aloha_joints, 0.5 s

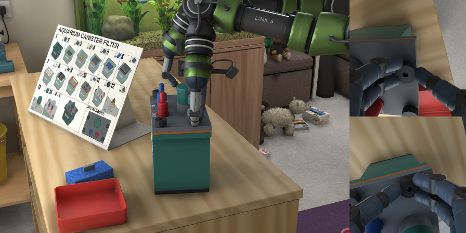R joints -13 19 85 -7 -70 -163, 640 -103 210, -13 6 -99, -99 5 13, 14, tips 0 -16 144, 12 15 146, -12 15 146. L joints -20 25 76 -33 -103 -81, 624 75 207, 4 -14 -99, 10 99 -13, 13, tips 0 16 143, 12 -14 145, -12 -15 146. Torso joints 845. Base. Camera 666 1128 672, 0 -92 -40, -100 0 -2
[-0.355, 0.428, 1.328, -0.584, -1.804, -1.416, 0.11, 0.000, 0.016, 0.143, 0.012, -0.014, 0.145, -0.012, -0.015, 0.146, -0.218, 0.337, 1.476, -0.116, -1.230, -2.842, 0.11, 0.000, -0.016, 0.144, 0.012, 0.015, 0.146, -0.012, 0.015, 0.146, 0.845, 0.000, 0.000, 0.000]

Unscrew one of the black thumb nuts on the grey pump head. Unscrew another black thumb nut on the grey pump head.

[-0.355, 0.443, 1.313, -0.582, -1.856, -1.338, 0.00, 0.000, -0.003, 0.135, 0.012, 0.001, 0.139, -0.012, 0.000, 0.140, -0.209, 0.333, 1.480, -0.057, -1.216, -2.941, 0.00, 0.000, 0.003, 0.135, 0.012, 0.000, 0.140, -0.012, -0.001, 0.139, 0.845, 0.000, 0.000, 0.000]
